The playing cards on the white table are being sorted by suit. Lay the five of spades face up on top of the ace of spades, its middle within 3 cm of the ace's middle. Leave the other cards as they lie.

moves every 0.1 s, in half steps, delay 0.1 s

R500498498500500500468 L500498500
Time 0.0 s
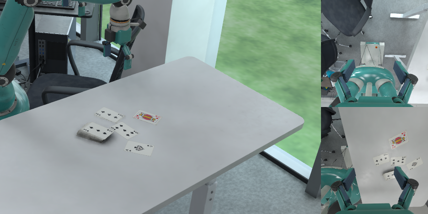C533 R489713643500600500568500427096e424647614 L440708729500600500568500427096e369654724

R505506483499512496500
R517518456500530490500
R526532430501548482500 L498496498
R531542413500562476500
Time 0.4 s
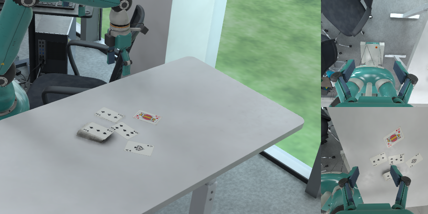C533 R493718634507600500552496415067e422646612 L440708730500600500568500427096e369654724

R533548411499572474500
R530548417499574472500
R528548428499574472500
R524546439499574472500
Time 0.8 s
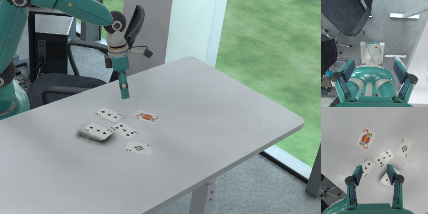C533 R499729617524597491500491400064e420646610 L440708730500600500568500427096e369654724

R517546450499574472500
R513544459499574472500
R511540470499570474500
R507536482500562476500
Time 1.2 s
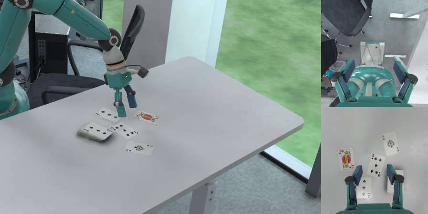C533 R502738608532592477453495412064e422647610 L440708730500600500568500427096e369654724

R504526491499544482500
R501516496
R500508498
R498502498500500500500
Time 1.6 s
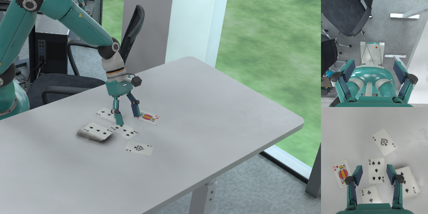C533 R503744606534588468432500427064e427649611 L440708730500600500568500427096e369654724

hold
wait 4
R500494500
hold
R500494498
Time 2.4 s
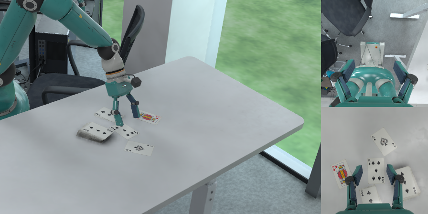C533 R503744606534588468432500427064e427649611 L440708730500600500568500427096e369654724

hold
hold
R499518496
R499538492500502500500
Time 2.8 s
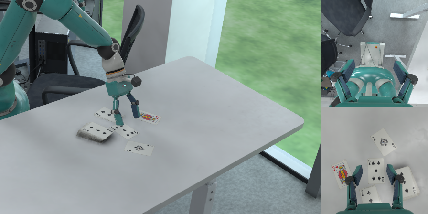C533 R503744606535588468432500427064e428649611 L440708730500600500568500427096e369654724

R499540492
R500526498
R500516500
R500510500
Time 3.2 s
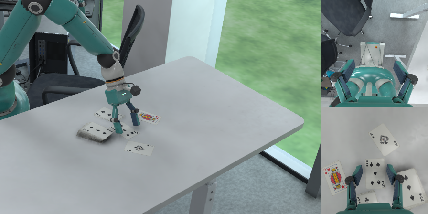C533 R503752605534588468431500427064e432651611 L440708730500600500568500427096e369654724

R500504498
hold
hold
R498498500500500500490
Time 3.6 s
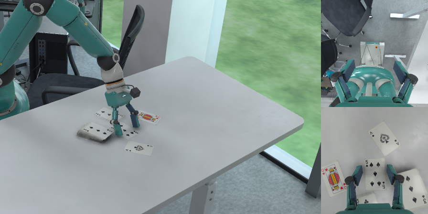C533 R503753605534588468431500428064e433652611 L440708730500600500568500427096e369654724

R498496500
hold
hold
hold
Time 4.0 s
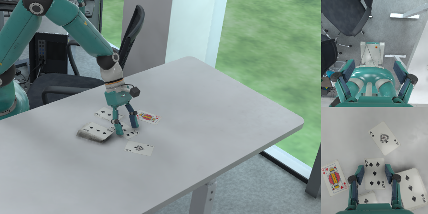C533 R503752605534588468431500428055e432651611 L440708730500600500568500427096e369654724

hold
hold
R500498500
R500496500
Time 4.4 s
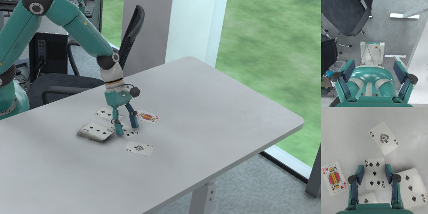C533 R503752605534588468431500428055e432651611 L440708730500600500568500427096e369654724

hold
hold
R500494498
R500490498
